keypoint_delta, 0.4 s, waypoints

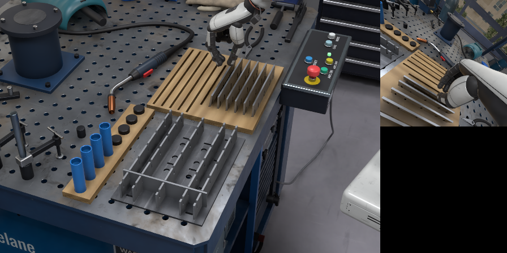R 109 1026 1580, 3 100 -3, -93 4 37, 10, tips 21 51 177, 34 82 178, 9 82 178, -14 57 94, -31 55 85. Base. Camera 1129, 0 63 77, 100 0 0

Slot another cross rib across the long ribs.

R502510505497500504505500500t499500499i500499499m500500500r500500500l500500500 B500500500
